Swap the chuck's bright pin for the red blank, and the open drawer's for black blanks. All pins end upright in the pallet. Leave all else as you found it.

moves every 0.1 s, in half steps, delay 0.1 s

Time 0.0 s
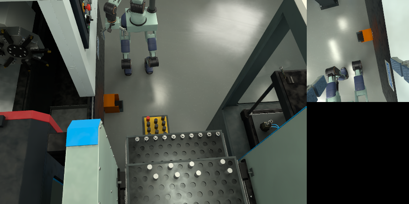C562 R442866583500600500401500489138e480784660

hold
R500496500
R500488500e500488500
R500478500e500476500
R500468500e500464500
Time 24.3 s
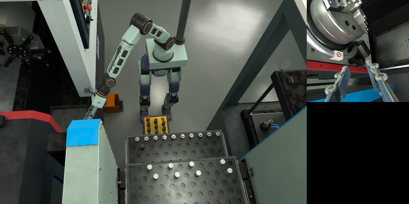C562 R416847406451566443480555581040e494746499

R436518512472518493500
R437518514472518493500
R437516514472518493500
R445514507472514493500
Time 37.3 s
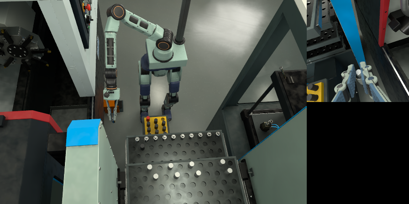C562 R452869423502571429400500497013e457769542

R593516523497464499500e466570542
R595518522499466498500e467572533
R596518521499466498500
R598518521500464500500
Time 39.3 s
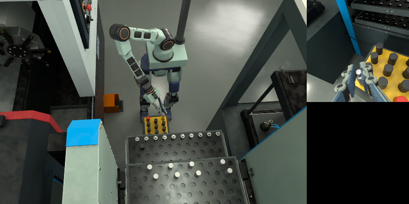C562 R531896442551570450431499428013e464769503

R499518503
R498508501
R500502500
hold
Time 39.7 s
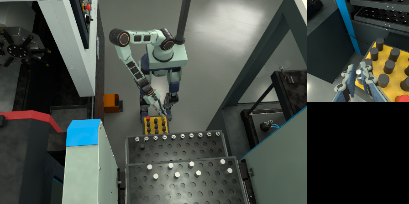C562 R531901443551571451431499428013e464773499

hold
R500500500499500498500
R501502502498500494500
R501504502495500493500
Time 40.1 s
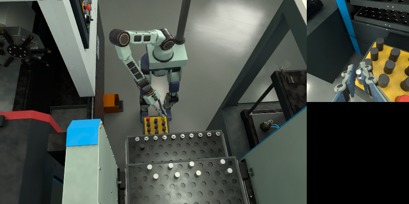C562 R532901443551570451431500428013e464773499

R503506501495500493500
R503510501
R500512500499500496500
R500508500
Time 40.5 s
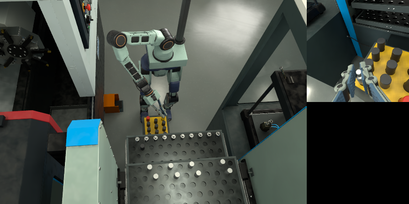C562 R532903443554567449431501428013e460778500

R498506501
hold
hold
hold
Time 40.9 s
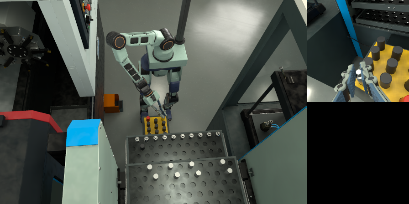C562 R532904443555566449431501428013e458781500

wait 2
R500500500
R500502500
R502504499
R500504500
R500504500
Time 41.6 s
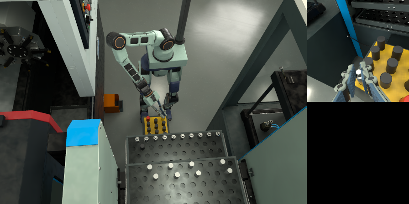C562 R532905443555566449431501428013e458781500

R500504500
R500506500
R500508500
R500508500
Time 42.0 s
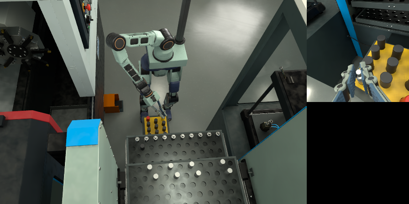C562 R532906443555566449431501428013e458782499

R500508500
R501508502
R501506502
R502504499
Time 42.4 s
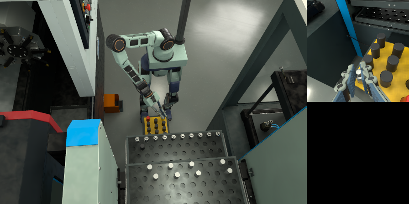C562 R532908443555566449431501428013e458784498

R502502499
R502502499499500498500
R501504502
hold
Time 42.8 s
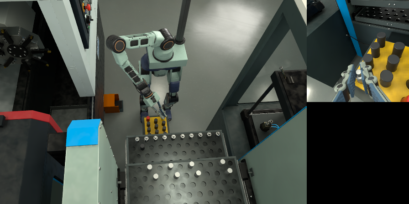C562 R532909443555566448431501428013e458785498

R500498500
hold
hold
hold
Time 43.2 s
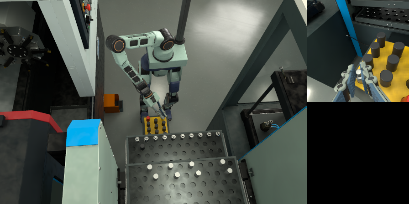C562 R532909443555566448431502428013e457785498

hold
hold
R503500501500500500514
R503500501500500500513
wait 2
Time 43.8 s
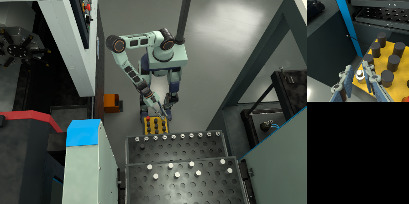C562 R532909443555566448431502428026e458785498

hold
hold
R500492500
R500482500
R498472501500500500504
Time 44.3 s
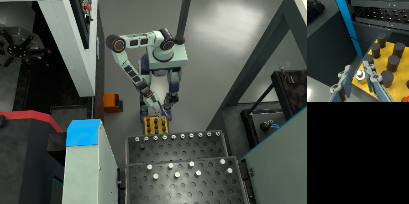C562 R532907443555566448431502428026e458785498

R496468499
R483472500501506502500
R466480499501514502503
R446490498501522504500
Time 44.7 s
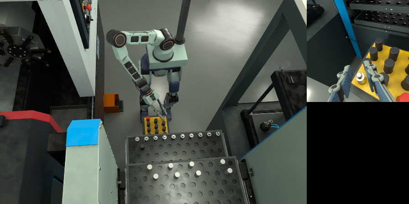C562 R530901443553566447428501430032e459778502

R432498499503528503504
R425502499503530503500
R425502499503530503500
R434506498504528505503
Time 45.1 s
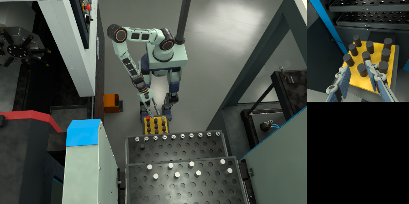C562 R515901443539569439416501446037e460773506

R448514497504524505500
R467526497501514504500
R485534499500506500500
R495534498
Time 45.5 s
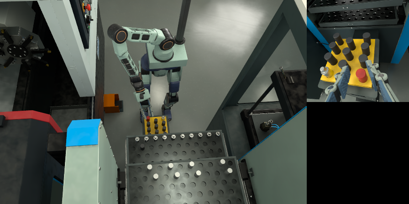C562 R506905442529571435409499459040e461772505

R499530498
R500520500
R501512502
hold
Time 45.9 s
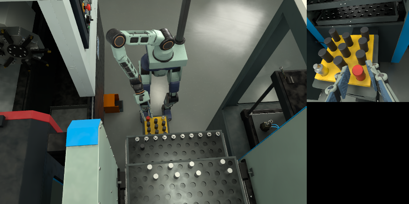C562 R505910442529570435409500459040e458779503

hold
hold
R501500502500500500470
hold
R500500500
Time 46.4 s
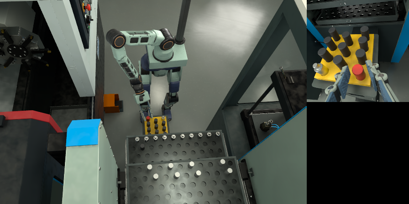C562 R505911442529570435409500459040e458779502

hold
hold
hold
hold
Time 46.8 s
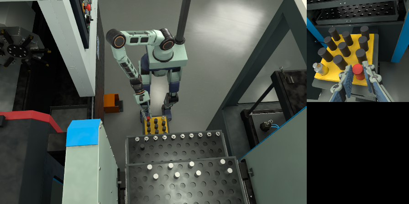C562 R505911442529570435409500459024e458779502

hold
R500490500
R502478499501500502500
R502464499
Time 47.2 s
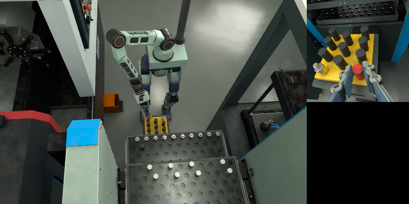C562 R505910442529570435409500459024e458779503

R499454498500502500500
R491448499499508498500
R483446495500518500500
R466450489500526500500
